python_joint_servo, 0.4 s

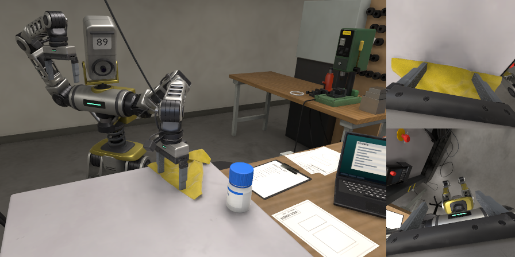R joints 156 9 -103 77 -26 105 -111, 279 5 229, 0 0 -100, 0 -100 0, 110. L joints -37 132 14 56 -45 86 -49, 463 533 13, 1 0 -100, -54 -84 0, 104. Torso joints 443. Camera 1149 833 473, -88 -30 -37, -33 94 2
right.servo_j([2.728, 0.148, -1.793, 1.337, -0.451, 1.825, -1.935])
right.gripper.move(0.110)
left.servo_j([-0.653, 2.310, 0.243, 0.970, -0.793, 1.498, -0.856])
left.gripper.move(0.104)
torso.move(0.443)

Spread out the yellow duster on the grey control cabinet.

right.servo_j([2.728, 0.145, -1.792, 1.332, -0.451, 1.827, -1.935])
left.servo_j([-0.604, 2.215, 0.204, 0.915, -0.868, 1.537, -1.109])
